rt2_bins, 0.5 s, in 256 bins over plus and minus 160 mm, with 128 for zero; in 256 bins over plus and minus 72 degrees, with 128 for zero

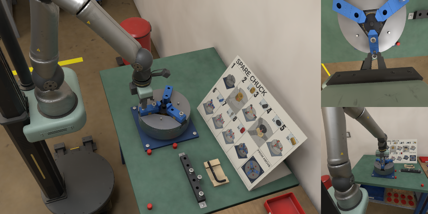R 358 -180 160, 0 0 -100, 0 -100 0, 15. Base. Camera 155 -968 1140, 21 59 -78, 95 -31 1

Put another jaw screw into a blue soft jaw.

0 128 128 118 128 128 128 255 128 128 128
